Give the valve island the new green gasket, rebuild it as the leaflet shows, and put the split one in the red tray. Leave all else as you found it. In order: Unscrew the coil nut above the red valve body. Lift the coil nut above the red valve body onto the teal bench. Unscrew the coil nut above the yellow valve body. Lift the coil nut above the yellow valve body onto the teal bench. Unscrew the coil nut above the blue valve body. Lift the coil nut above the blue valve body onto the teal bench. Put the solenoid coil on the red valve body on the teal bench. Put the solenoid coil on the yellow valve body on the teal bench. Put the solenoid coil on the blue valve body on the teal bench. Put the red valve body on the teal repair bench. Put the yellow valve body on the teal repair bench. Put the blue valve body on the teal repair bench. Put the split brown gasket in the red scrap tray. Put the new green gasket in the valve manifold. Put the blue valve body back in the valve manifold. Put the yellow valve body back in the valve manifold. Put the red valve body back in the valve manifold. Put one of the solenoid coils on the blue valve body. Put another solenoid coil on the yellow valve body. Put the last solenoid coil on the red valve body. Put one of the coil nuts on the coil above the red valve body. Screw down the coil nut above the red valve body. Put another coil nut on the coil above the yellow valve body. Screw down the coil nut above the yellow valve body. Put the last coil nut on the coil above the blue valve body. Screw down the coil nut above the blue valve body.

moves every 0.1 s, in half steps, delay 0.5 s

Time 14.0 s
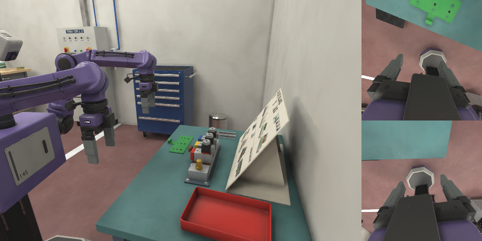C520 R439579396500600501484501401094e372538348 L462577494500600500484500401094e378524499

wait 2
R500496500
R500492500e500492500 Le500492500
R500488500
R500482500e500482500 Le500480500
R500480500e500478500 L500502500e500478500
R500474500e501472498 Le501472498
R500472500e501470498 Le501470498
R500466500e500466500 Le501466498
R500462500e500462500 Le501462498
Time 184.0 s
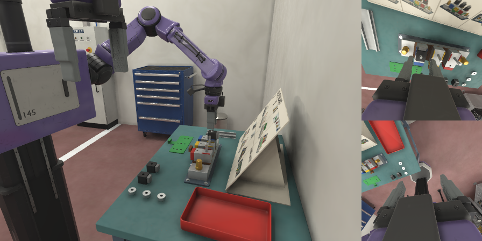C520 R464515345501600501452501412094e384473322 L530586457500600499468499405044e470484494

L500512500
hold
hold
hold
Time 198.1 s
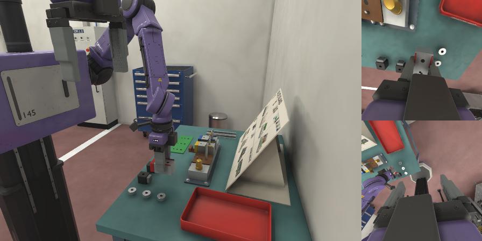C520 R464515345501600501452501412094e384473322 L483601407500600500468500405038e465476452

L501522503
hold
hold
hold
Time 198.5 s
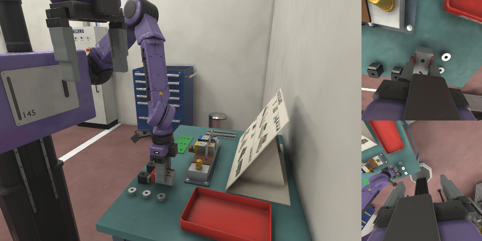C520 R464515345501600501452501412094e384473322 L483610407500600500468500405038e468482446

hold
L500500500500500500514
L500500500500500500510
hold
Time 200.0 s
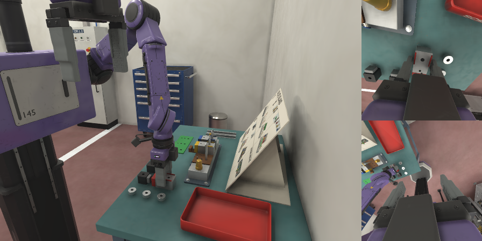C520 R464515345501600501452501412094e384473322 L483612407500600500468500405048e469484445

L554430555
L569450569
L580466577e510504584
L583474581
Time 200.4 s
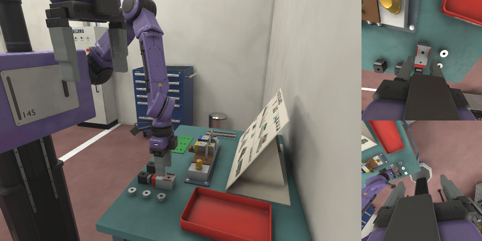C520 R464515345501600501452501412094e384473322 L483601407500600499468500405048e465477451

L583476581
L581476580
L581474580e506518563
L580476577
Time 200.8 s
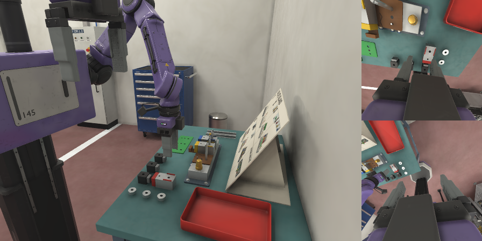C520 R464514345501600501452501412094e384473322 L490588415500600499468499405048e464472466

L578488574
L570506567
L553534548
L534556529e532536504
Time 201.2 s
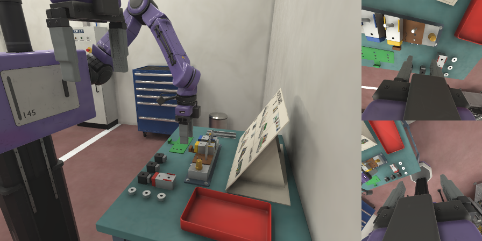C520 R464515345501600501452501412094e384473322 L506584429500600499468499405048e466475481

L515568513
L504568505
L500562500
L500556500
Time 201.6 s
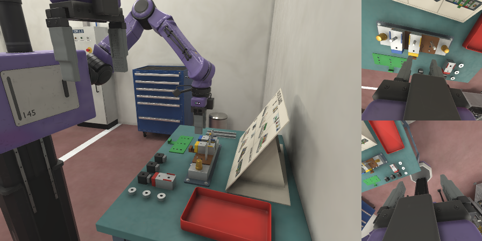C520 R464514345501600501452501412094e384473322 L518582441500600499468499405048e469479487

L501548498
L500540500
L498530499
L498522499
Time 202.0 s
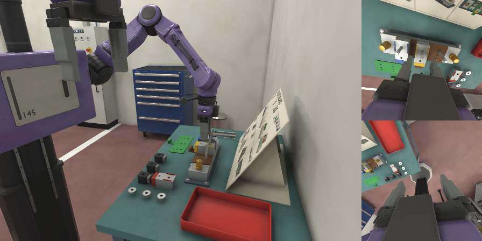C520 R464515345501600501452501412094e384473322 L522592444499600500468500405048e473484486

hold
hold
hold
hold
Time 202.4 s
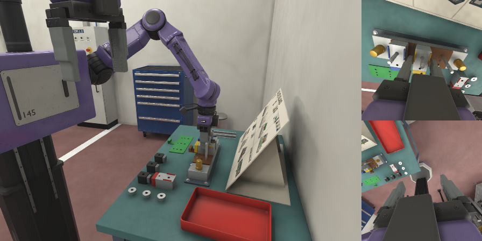C520 R464515345501600501452501412094e384473322 L522600444500600500468500405048e476488484

L501500503
L503500504500500500493
hold
L502500501500500500493
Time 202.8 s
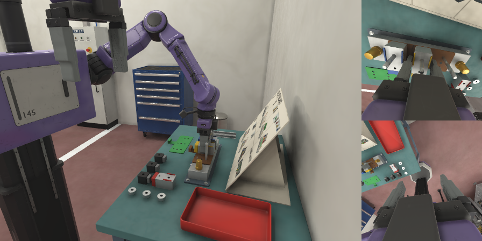C520 R464514345501600501452501412094e384473322 L522603444500600500468500405048e477489483

hold
L500500500500500500493
hold
hold
L500500500500500500504
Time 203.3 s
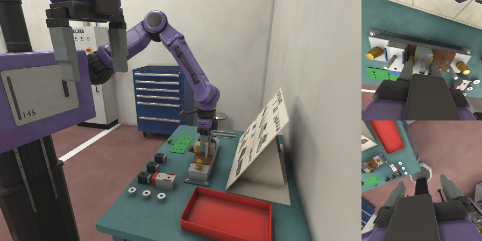C520 R464515345501600501452501412094e384473322 L522603444500600500468500405038e477489483

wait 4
L502488501
L502478501
L500464500e487484515
L499456502
L497452501
L497452501
L497452501
L500452500
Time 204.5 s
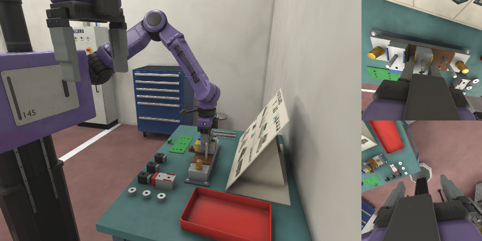C520 R464515345501600501452501412094e384473322 L522601444500600500468500405038e477488483

L500452500
L500452500
L498450499
L497448498e479484513
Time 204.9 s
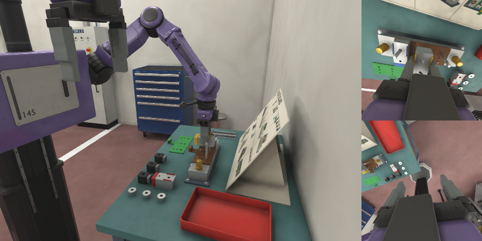C520 R464515345501600501452501412094e384473322 L522594444500600499468499405038e474485486

L485448489
L468452480
L448464466
L429482455
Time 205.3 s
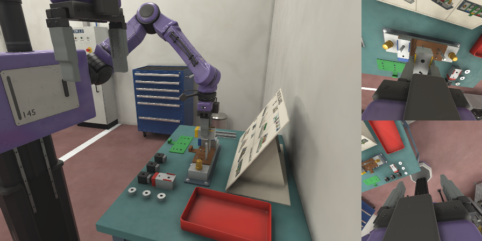C520 R464515345501600501452501412094e384473322 L522586444500600499468500405038e471481488

L416498449e478470478
L414510445
L416516446
L416524449
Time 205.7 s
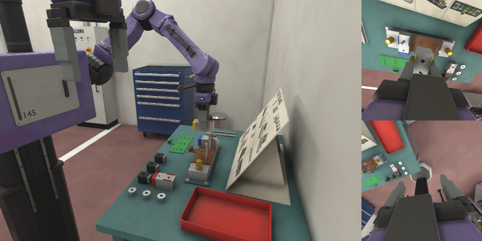C520 R464515345501600501452501412094e384473322 L519578442500600499468500405038e467478489

L422534451
L429548455e503496449
L443566463
L459582475
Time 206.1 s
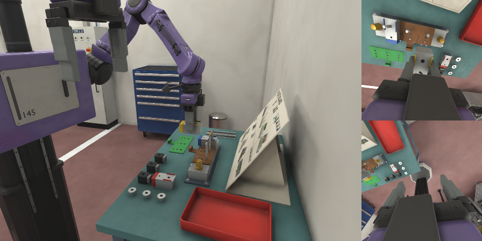C520 R464514345501600501452501412094e384473322 L504578433500600500469500405038e462471484

L476590486
L487590495e539536444
L494582499
L497574501
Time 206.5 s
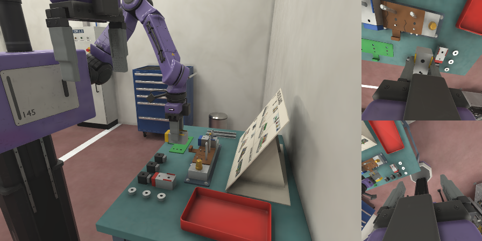C520 R464515345501600501452501412094e384473322 L493584426500600500468500405038e461470478

L499564502
L500554500
L500544500
L500536500
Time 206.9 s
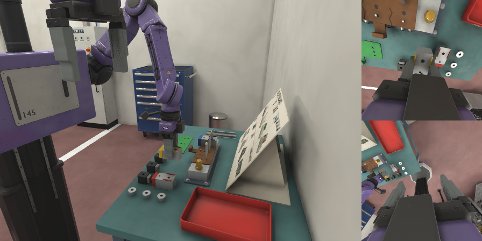C520 R464515345501600501452501412094e384473322 L489598424500600500468500405038e466474467

L500528500
L498522499
hold
hold
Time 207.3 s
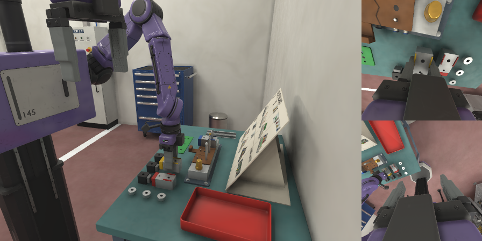C520 R464515345501600501452501412094e384473322 L488609424500600500468500405038e471480460

L500504500
hold
hold
L500504500500500500515
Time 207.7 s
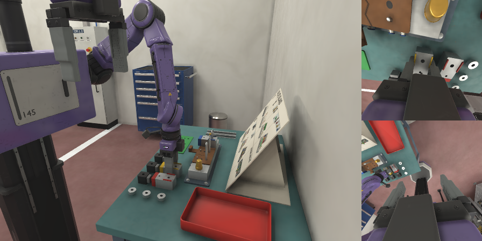C520 R464514345501600501452501412094e384473322 L488614424500600500468500405038e473483455

L500504500500500500510
hold
hold
hold
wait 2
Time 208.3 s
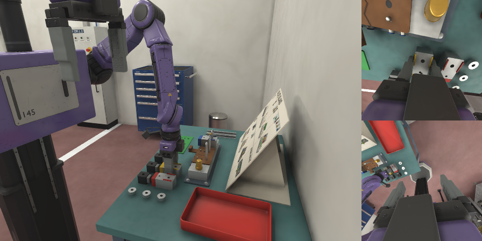C520 R464515345501600501452501412094e384473322 L488614424500600500468500405053e473484455

hold
L500488500e498494512
L498476499
L499456497
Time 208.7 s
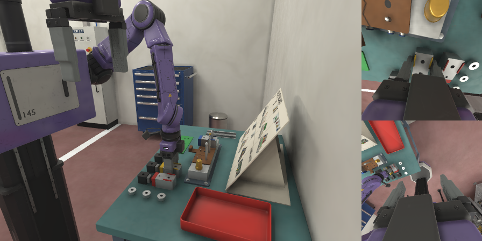C520 R464514345501600501452501412094e384473322 L488615423500600500468500405048e473484455

L500442500
L503426502
L506416506
L518410517e469462576
L533410530
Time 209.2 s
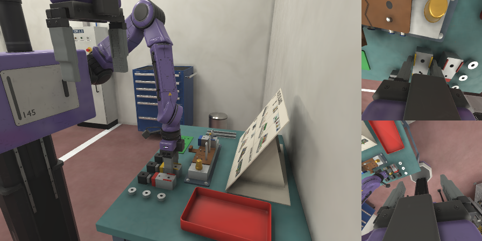C520 R464515345501600501452501412094e384473322 L488612423500600500468500405048e472482458

L552424550
L565442564
L575462574e496510576
L579472576
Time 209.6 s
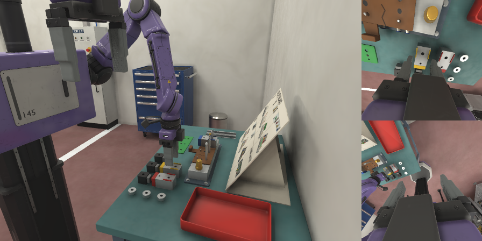C520 R464515345501600501452501412094e384473322 L489602424500600500468500405048e468476464

L580478577
L582480578e505524556
L580480577
L579480576
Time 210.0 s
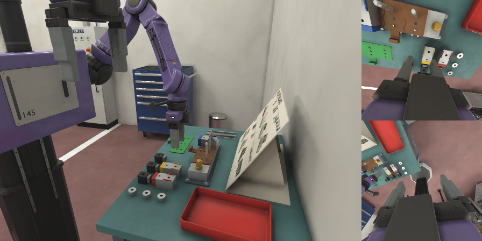C520 R464514345501600501452501412094e384473322 L496589430500600499468499405048e464473478

L575490574
L568506568e517532530
L548534550
L529558530
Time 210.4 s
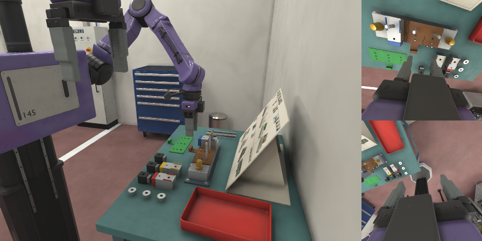C520 R464515345501600501452501412094e384473322 L509584443500600499468499405048e465476489

L513568514
L504568505
L501560498
L501552498e521526491
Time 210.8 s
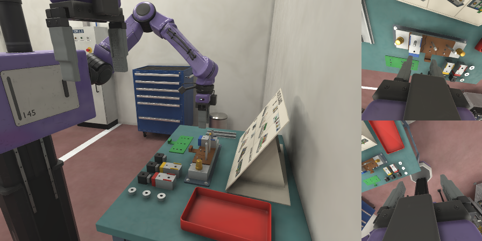C520 R464514345501600501452501412094e384473322 L523583456500600499468499405048e467482497

L501544498
L501538498
L501530498
L499522497
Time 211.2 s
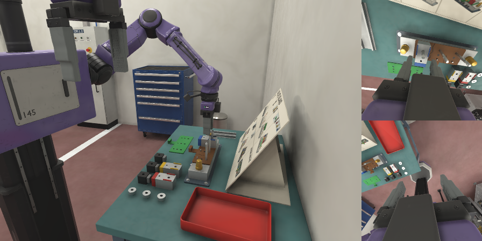C520 R464515345501600501452501412094e384473322 L526594459499600500468499405048e472487495

hold
hold
hold
hold
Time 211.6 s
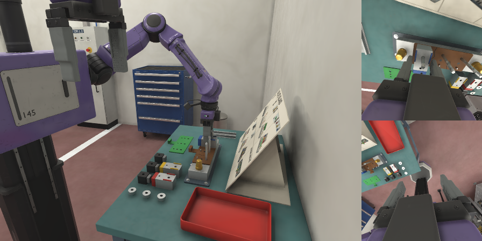C520 R464515345501600501452501412094e384473322 L526600459500600500468500405048e475490494

L500500500500500500493
hold
L500500500500500500493
hold
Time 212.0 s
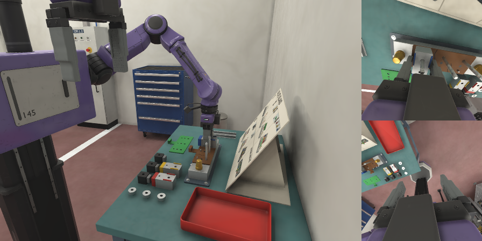C520 R464515345501600501452501412094e384473322 L526603458500600500468500405048e476491493

L500500500500500500493
hold
hold
L500500500500500500504
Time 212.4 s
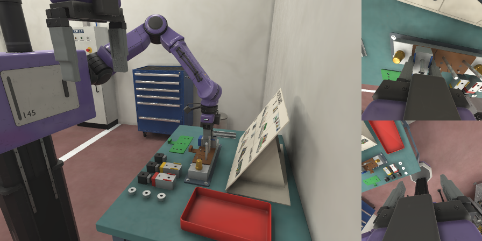C520 R464514345501600501452501412094e384473322 L526603458500600500468500405038e476491493

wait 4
L500488500
L500476500
L501464498
L499458497
L499452497
L498450499e481480514
L500452500
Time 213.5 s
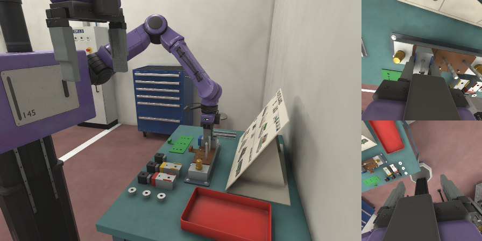C520 R464515345501600501452501412094e384473322 L526603458500600500468499405038e476491493

L500452500
L500452500
L500452500
L500450500
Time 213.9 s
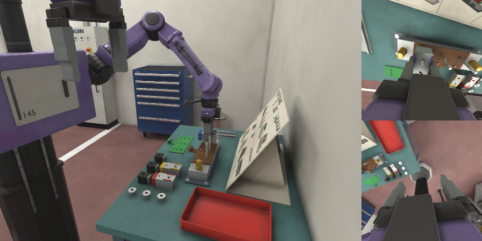C520 R464514345501600501452501412094e384473322 L526595458500600500468500405038e472487494

L498450499
L486450492
L472450484
L449462472e469470503
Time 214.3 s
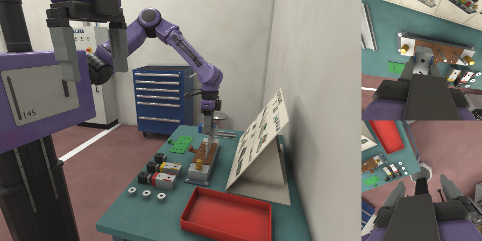C520 R464515345501600501452501412094e384473322 L526588458500600500468499405038e470485496

L431480459
L419498452
L416508450500500500500
L416514450e479474479
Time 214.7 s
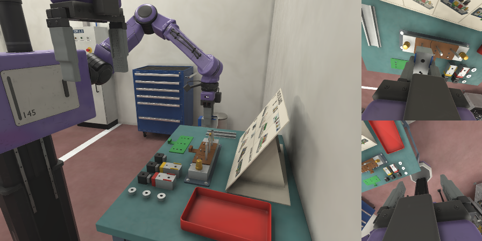C520 R464515345501600501452501412094e384473322 L525580458500600499468499405038e467481497

L416520450
L420536455
L428552462
L443570470e524504456
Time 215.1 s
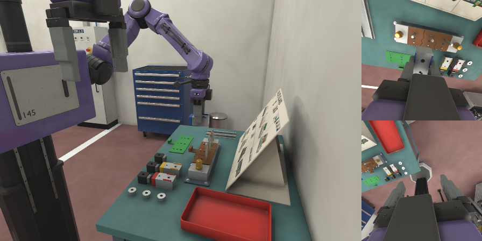C520 R464514345501600501452501412094e384473322 L514577451500600500468500405038e461476496

L460580477
L477586487
L488584493
L497578498e544534458
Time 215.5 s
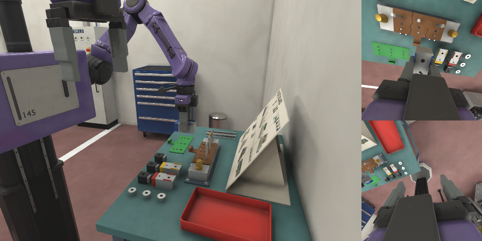C520 R464514345501600501452501412094e384473322 L501581443501600500468500405038e459472492

L500570500
L500562500
L500556500
L500546500
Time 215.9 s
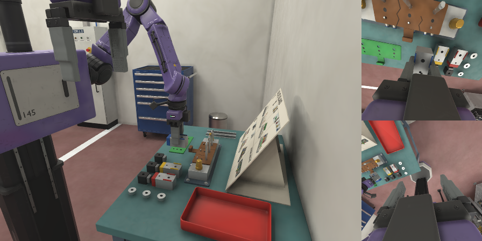C520 R464515345501600501452501412094e384473322 L494596440500600500468500405038e465474481

L500538500
L498528499
L498520499
L498512499
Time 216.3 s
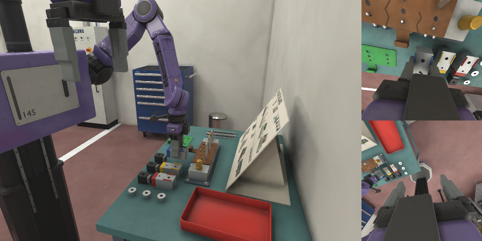C520 R464514345501600501452501412094e384473322 L494608440500600500468500405038e472480474

hold
hold
hold
L500500500500500500514
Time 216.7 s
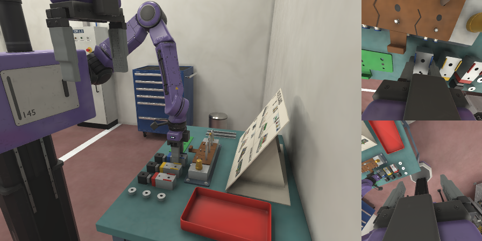C520 R464515345501600501452501412094e384473322 L494613440500600500468500405038e474483471

L500500500500500500510
hold
hold
hold
hold
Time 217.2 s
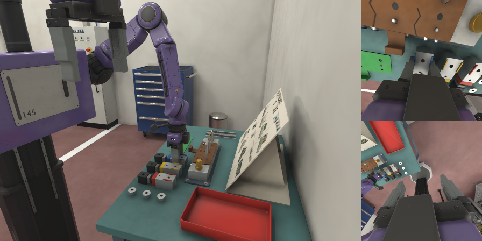C520 R464515345501600501452501412094e384473322 L494614440500600500468500405038e475484470

L499488502
L499476502e490488522
L499458502
L499448502500496500493
L500444500500478500500
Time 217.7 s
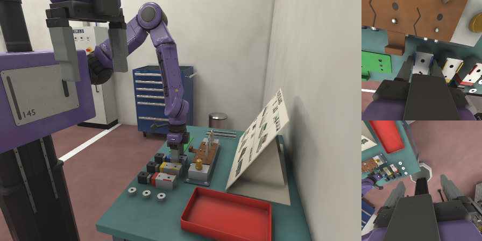C520 R464515345501600501452501412094e384473322 L494614440500600500468500405048e475484470

L500448500500458500493
L502450501500436500500
L506454506500426500493e465466497
L512456511500420500500
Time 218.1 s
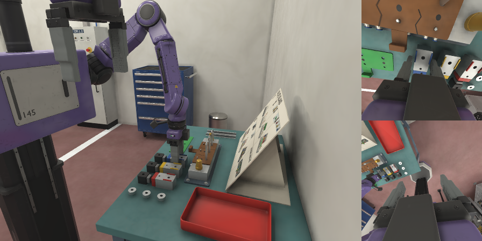C520 R464515345501600501452501412094e384473322 L494609440500600499469500405041e472480474

L518460513500418500500
L527464517500416500500
L530472519499416502500
L535480524500416500500e491494491
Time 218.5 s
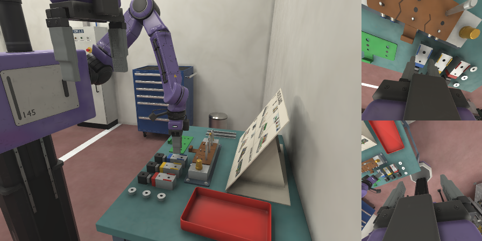C520 R464515345501600501452501412094e384473322 L494601440501600499493499400027e468476475

L538490526500418500503
L540500527502418501500
L538510526500418500500
L529524518500424500496
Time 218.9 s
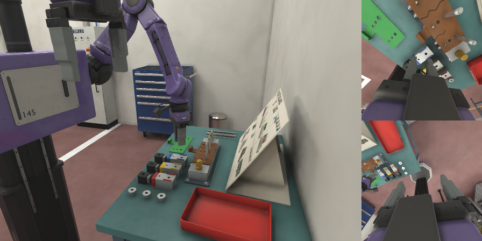C520 R464514345501600501452501412094e384473322 L497595442501600500539499408027e462471474

L520536513500434500500
L512546507500456500500
L505550503
L502546501
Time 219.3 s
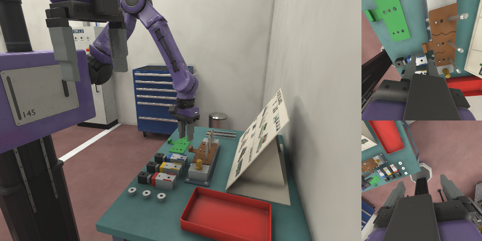C520 R464514345501600501452501412094e384473322 L504593446500600500577500437030e461470472

L500540500
L500530500
L500524500
L502514501
